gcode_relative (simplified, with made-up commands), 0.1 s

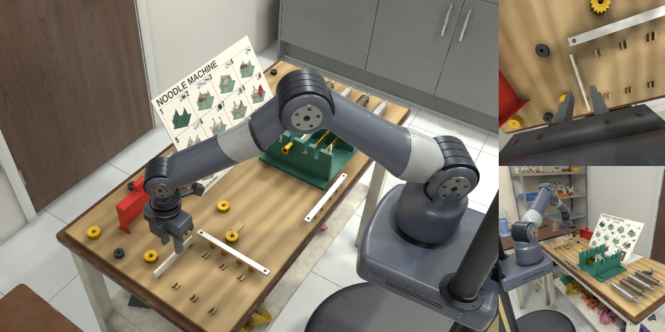R 565 321 832, 0 -1 -100, -100 10 0, 32. Base. Camera 46 876 1791, 35 -63 -69, -87 -50 1

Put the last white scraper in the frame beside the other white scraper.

G91 G1 X0.4 Y-0.7 Z-7.9
